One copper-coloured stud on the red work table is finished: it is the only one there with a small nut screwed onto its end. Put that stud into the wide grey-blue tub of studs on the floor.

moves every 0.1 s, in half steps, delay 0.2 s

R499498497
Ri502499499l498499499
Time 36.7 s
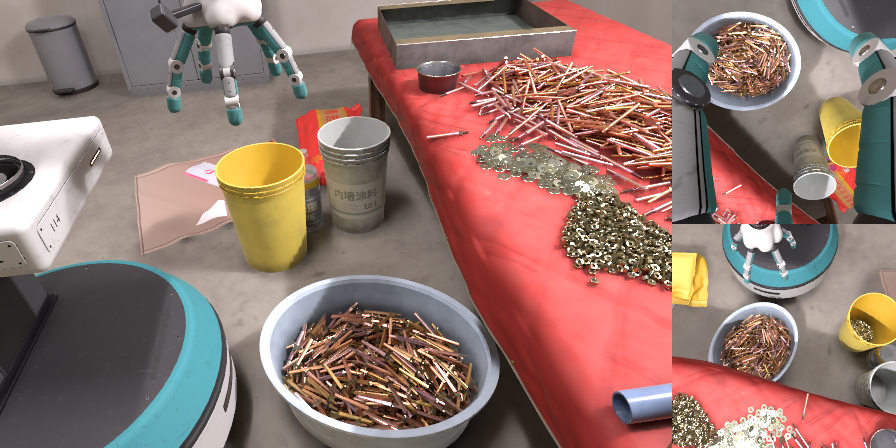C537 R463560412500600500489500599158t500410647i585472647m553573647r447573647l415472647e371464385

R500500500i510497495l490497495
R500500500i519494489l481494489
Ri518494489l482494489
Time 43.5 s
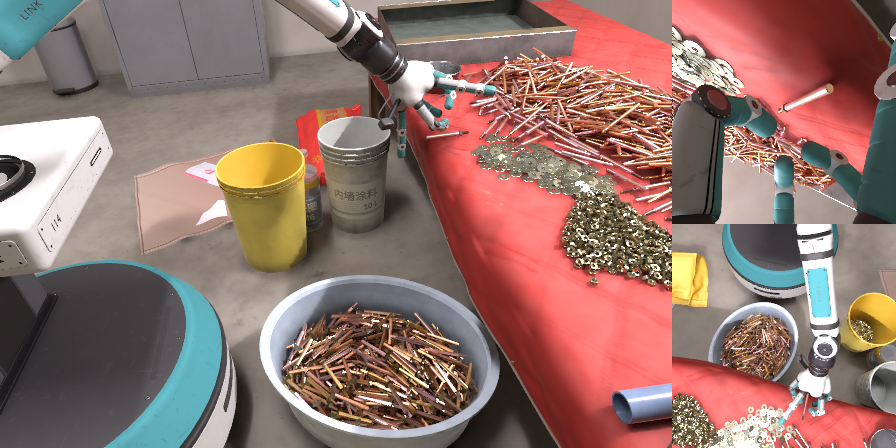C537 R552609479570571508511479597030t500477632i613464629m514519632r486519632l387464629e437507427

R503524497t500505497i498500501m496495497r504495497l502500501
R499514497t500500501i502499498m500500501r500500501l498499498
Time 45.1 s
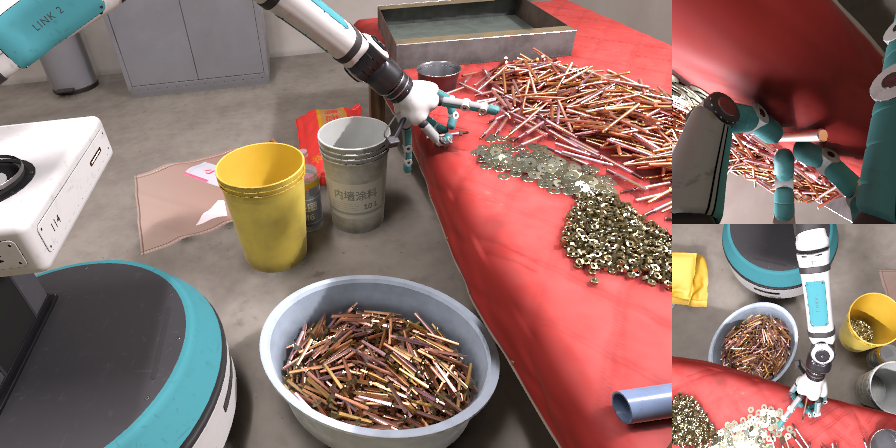C537 R554618479570571508511478597015t500485632i611464631m509513633r491513633l387463629e441514429

Rt500504501m498495500r504496500
Rt500504500m498495500r504496500
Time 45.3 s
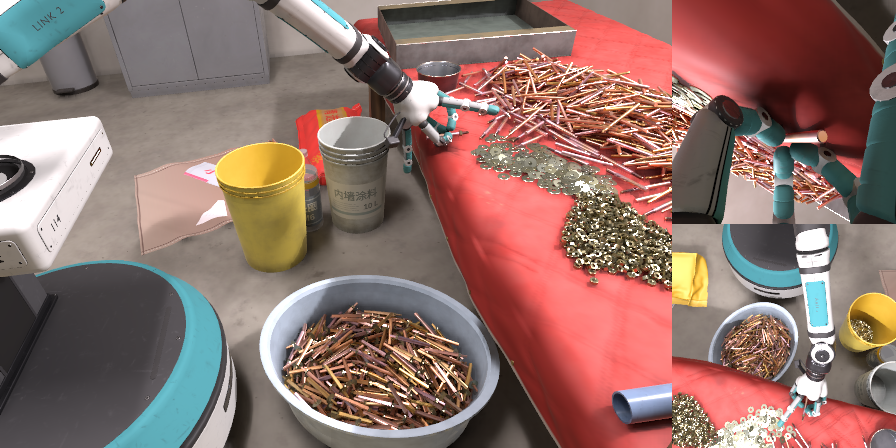C537 R554618479570571509511478597008t500489632i611464631m507511633r492510633l387463629e441514429

R499510497t500500499m500498499r502499498
Rt500502497i501499499m499497497r504498496l502500502
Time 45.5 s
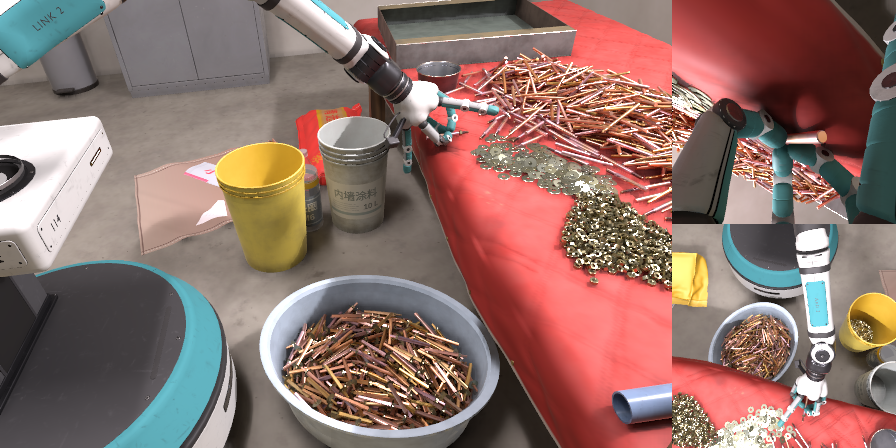C537 R554618479570571509511478597005t500491633i611464631m506510633r493508634l387463629e441514429

Rt500504496i498500502m498496496r505497495l506502505
R499510497i494502505r505496496
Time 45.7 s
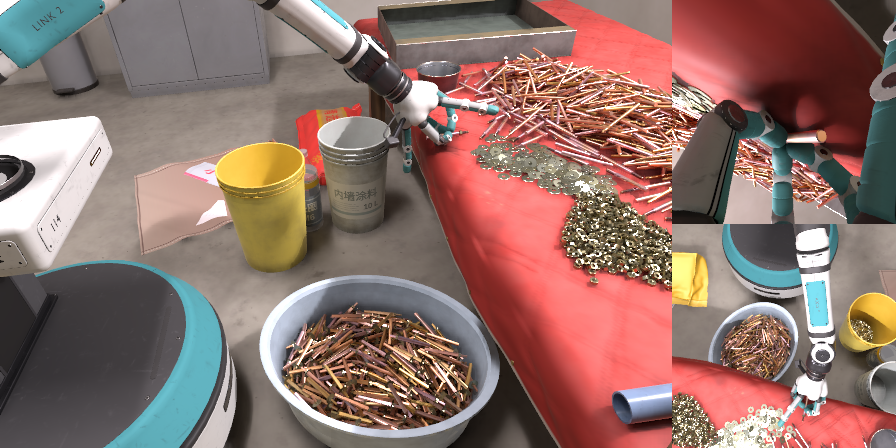C537 R554618479570571509511477597004t500491633i611464631m505509634r493507634l387463629e441514429

Ri492503506l506502505
Ri494502505l506502505
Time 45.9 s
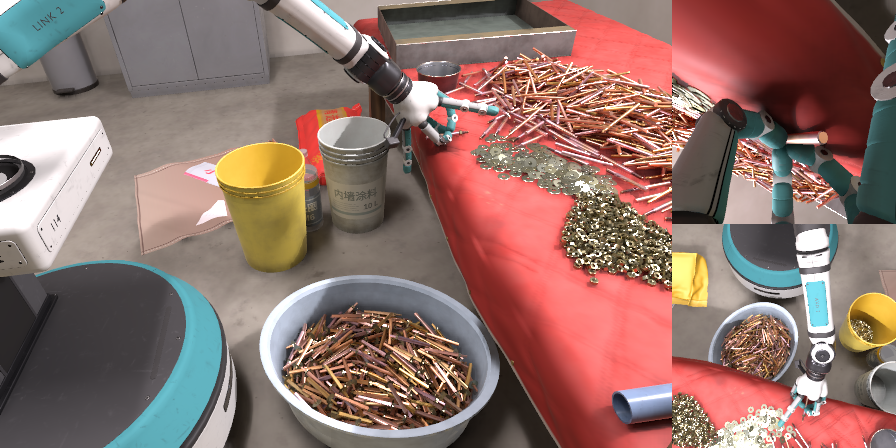C537 R554618479570571509511477597004t500491632i611464631m505509633r493507633l389464631e441514429

Ri494502505l506502505
Ri494502504l506502504
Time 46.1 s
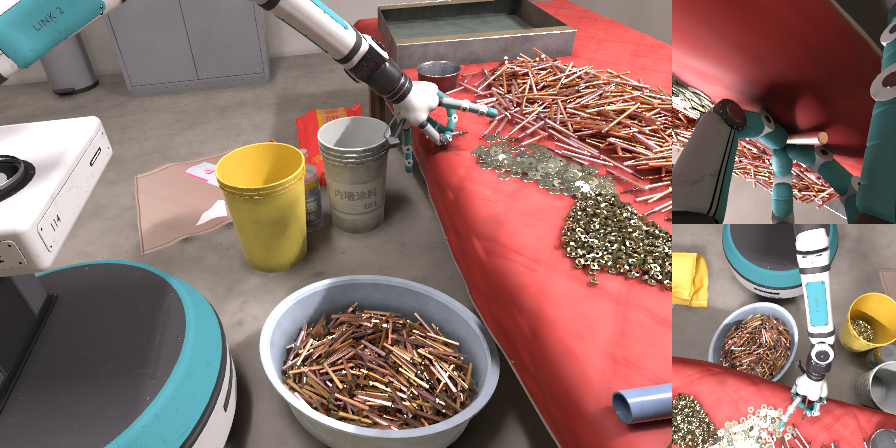C537 R554618479570571509511477597004t500491632i606466635m505509633r493507633l393465634e441514429

Ri496501503l506502504
R499502497l506502504
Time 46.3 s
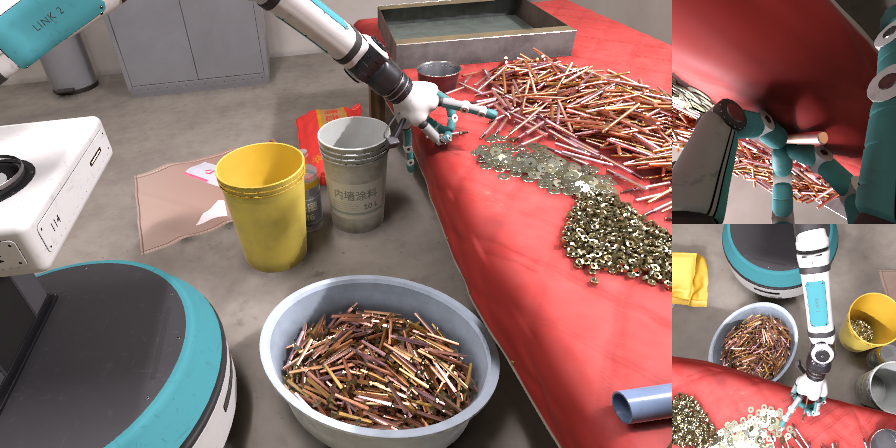C537 R554618479570571509511477597004t500491632i604466637m505509633r493507633l397466637e441514429

R499494497i497501502l506502504
R499482497i499500500
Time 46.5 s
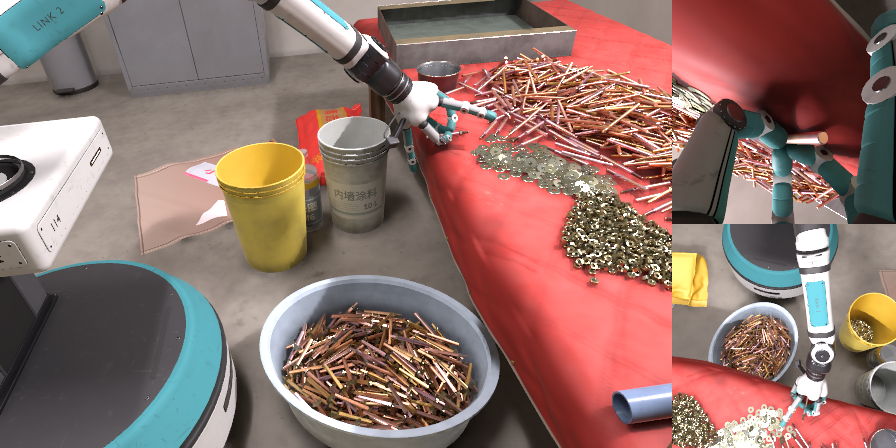C537 R554618479570571509511477597004t500491632i599468640m505509633r493507633l400468640e441514429

R496468499m498497497r504497497
R494464498t500503497i500500499l500500499
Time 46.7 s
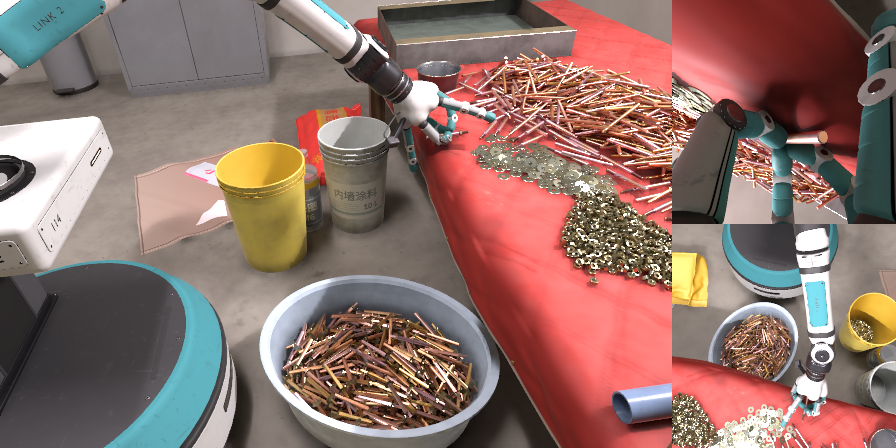C537 R554618479570571509511478597004t500491633i599468640m506509633r493507633l404469642e441514429

R494470498i498501501r503499498l499500499
R496480499i496501502l499500499
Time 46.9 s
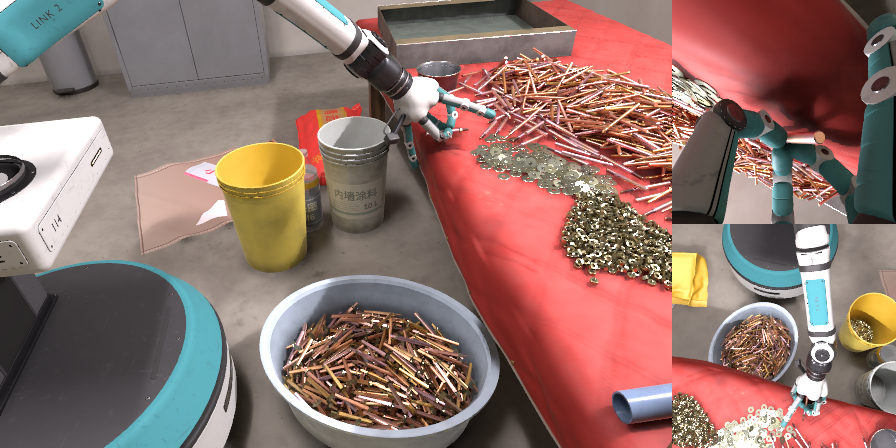C537 R554615479570571509511477597003t500491633i598468641m506508633r494506633l406469643e440512428

Ri496501502l501500500
R498498499
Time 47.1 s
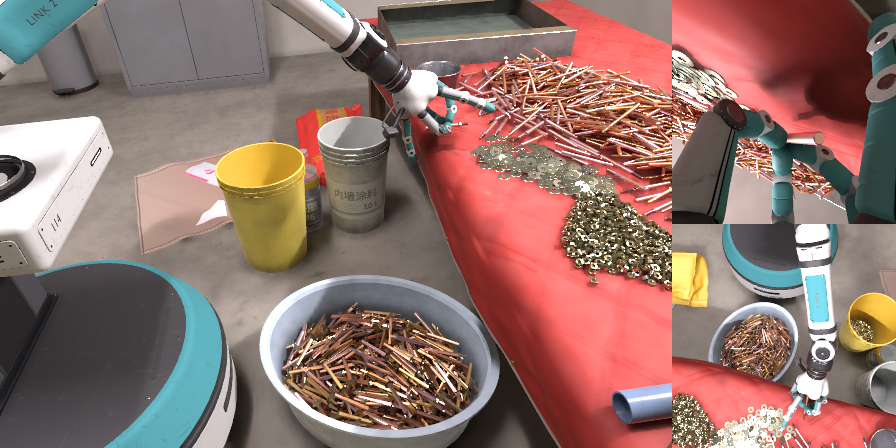C537 R553612479570571509511477597003t500491633i597468641m507509633r494506632l406469643e439510428

Rl501500500
R496496499t500503498
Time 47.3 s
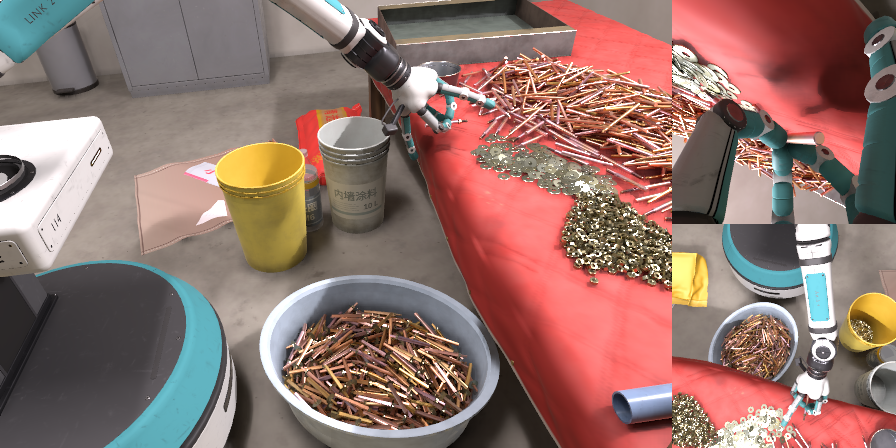C537 R553611479570571509511478597003t500491632i594469643m507509633r494506632l406470643e439509428

R483496494
R467494486498502499500l499500500
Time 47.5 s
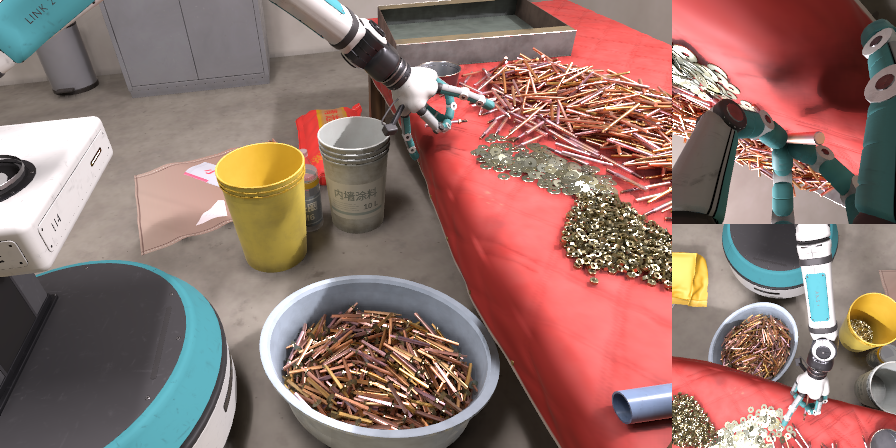C537 R553611479570571509511478597003t500491632i594469643m507508633r494506632l407470643e439509428

R447494476496502499500
R431498466494502500500
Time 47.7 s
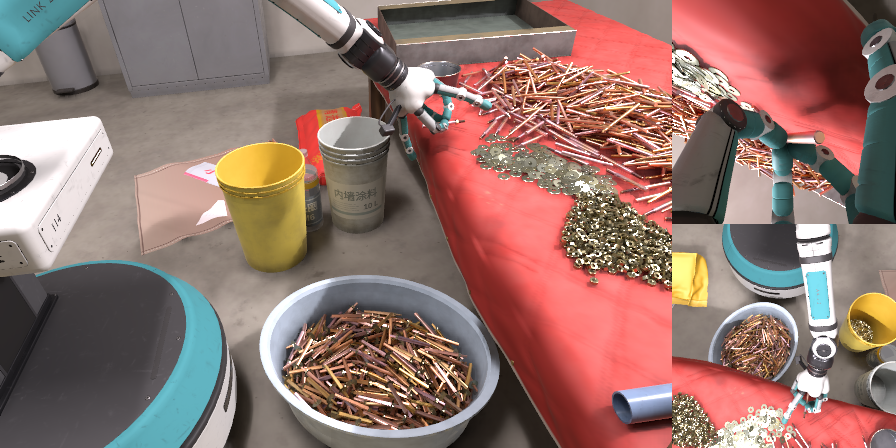C537 R551611478570571508511478597003t500491632i593469643m507508633r494506632l407470643e438508427

R420504456487500500500r503498498
R414512449481498499500t500504497i499501501l502501501
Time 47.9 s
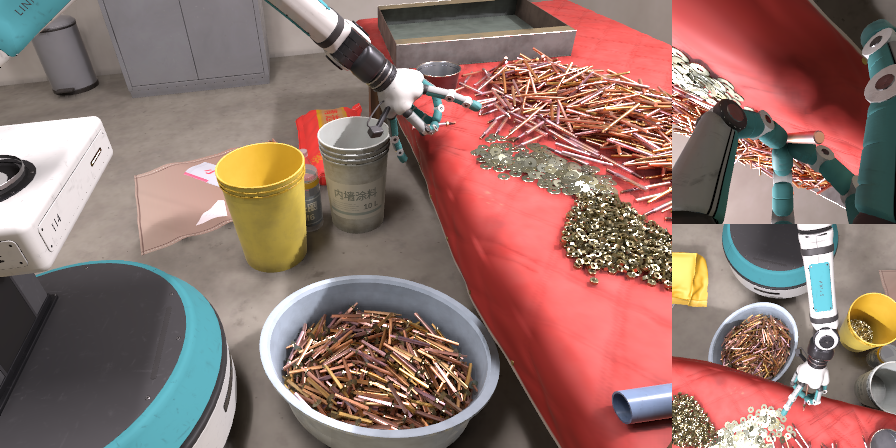C537 R544611475571571507512479597003t500491632i593469643m507509633r494506632l406469643e435504427

R416522444475496499500i497501501m497496497l503501501
R422530440468494499500t500505496i497501502r503498497l504501502
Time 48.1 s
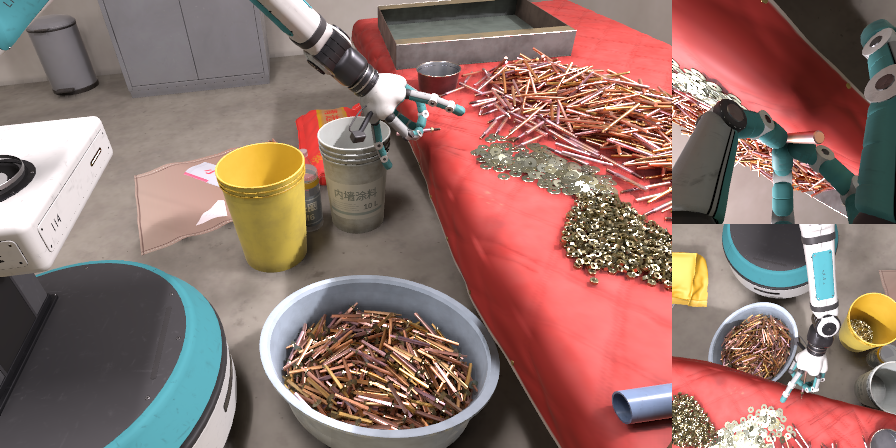C537 R535612470571571503511485598003t500491633i593469643m507509633r494506632l406469643e431498426

R435536440466492500500i497501501
R444540443465488502500i498501501
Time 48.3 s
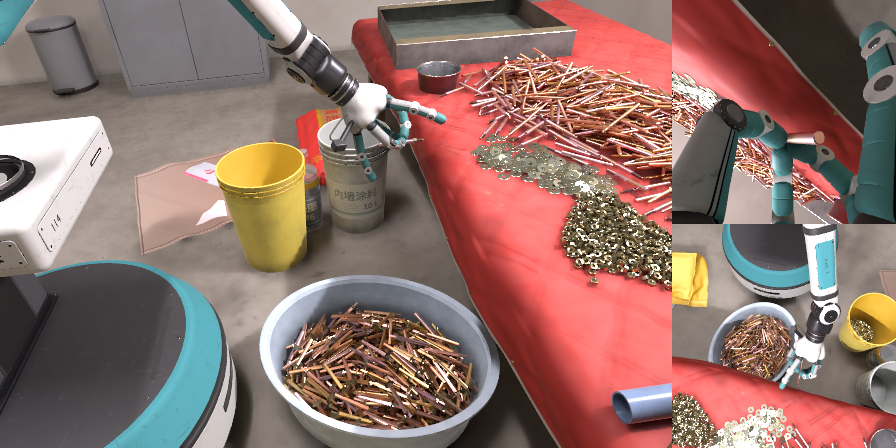C537 R526614464571570497509495599003t500491633i592470644m507509633r494506632l408470644e428494425

R452546444466486505500t500504497r503498498
R459548444469484504500i501500500m497497497
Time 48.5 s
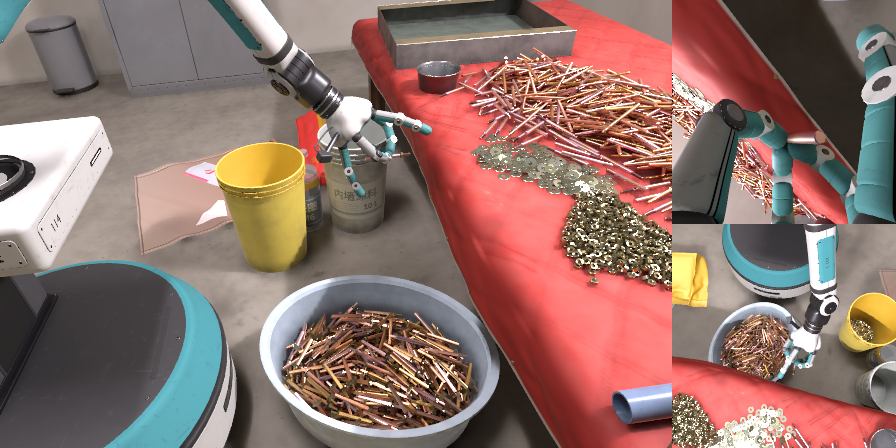C537 R519619457571569491505508600003t500491632i590471645m507509633r494506632l410471645e426493426

R464550446471480504500i502499499r502499499l498500499
R470552449473476505500i503499499l498499499
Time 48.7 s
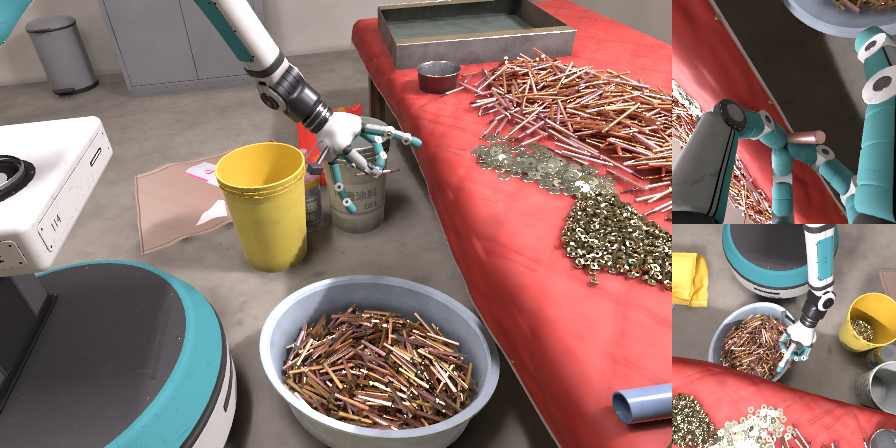C537 R514624451571569486499521598003t500491633i589471645m507509633r494505631l410471645e426494426

R476556449475476506500i501500499m497496497l499500499
R479558448475476506500i499500500r503498498l501500500
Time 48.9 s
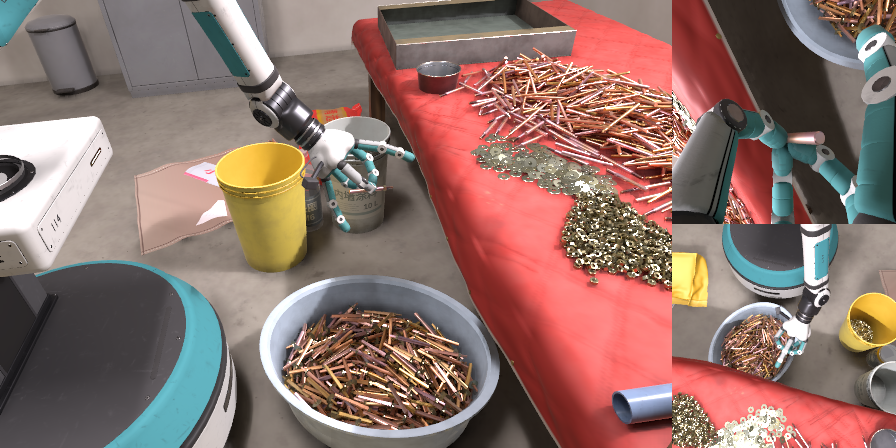C537 R511630445571569485490531594003t500491633i591471644m507509633r494505631l409471645e428496427

R481560448475476506500t500505496m496496496
R484562450476476506500i498500501
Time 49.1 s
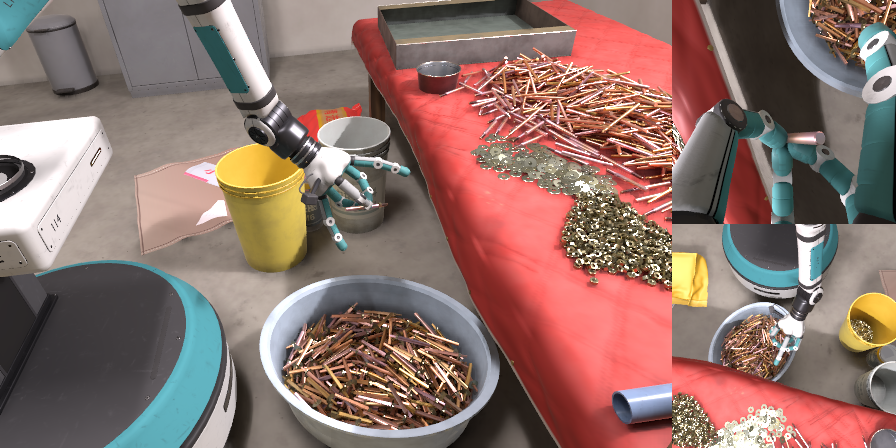C537 R508636439571569485480540589003t500491633i592470644m507509633r494505632l409470644e431498426

R487566448475476506500l501500501
R489570449475476506500
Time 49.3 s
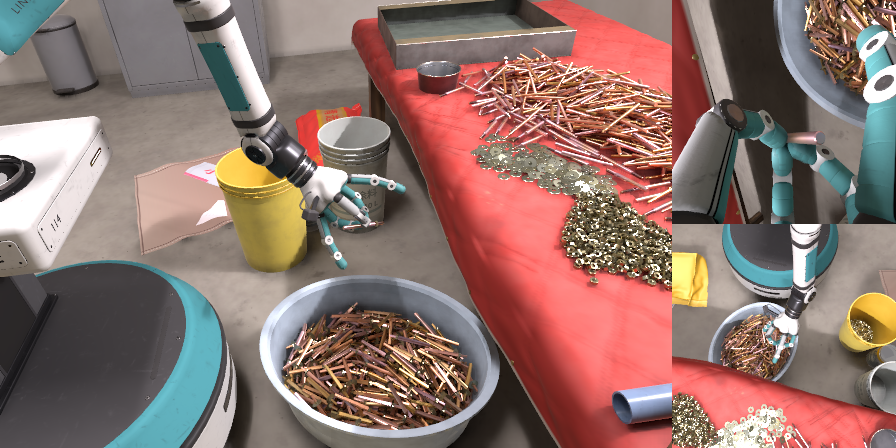C537 R506643434571569485471548583003t500491633i590470644m507509633r494505632l410471644e434502426

R491578448475476506500
R497584445477476504500
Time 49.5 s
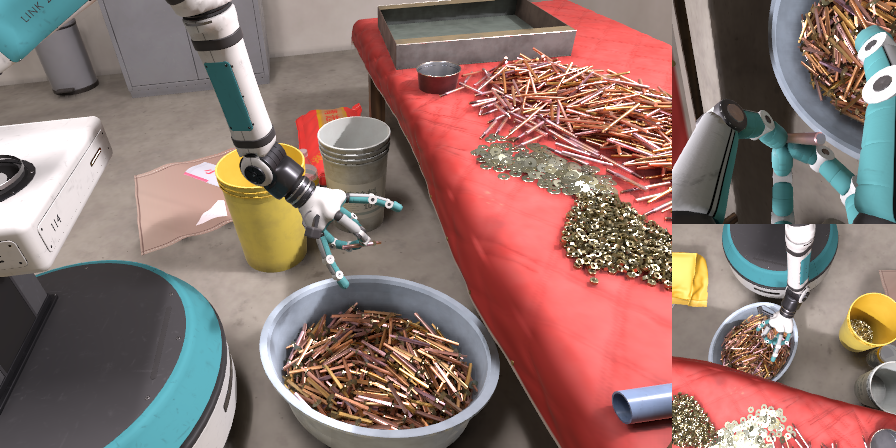C537 R505651428571569484462555574003t500491633i590470645m507509633r494505632l410471645e439508425

R500586449479478505500
R500588449482482504500
